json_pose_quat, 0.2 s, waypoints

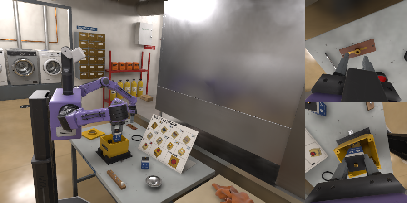R 363 -59 186, -1 -1 -100, -98 -17 1, 48. L 588 441 67, 0 0 -100, -16 -99 0, 44. Base. Camera 148 -1345 809, 33 90 -28, 95 -32 8
{"right": {"position": [0.363, -0.059, 0.186], "rotation": [0.004, 0.766, -0.643, 0.000], "gripper": 0.048}, "left": {"position": [0.588, 0.441, 0.067], "rotation": [0.002, -0.997, 0.081, -0.001], "gripper": 0.044}, "base": [0.000, 0.000, 0.000]}

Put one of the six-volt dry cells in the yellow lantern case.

{"right": {"position": [0.361, -0.056, 0.161], "rotation": [0.001, 0.819, -0.574, -0.001], "gripper": 0.037}, "left": {"position": [0.588, 0.440, 0.067]}}
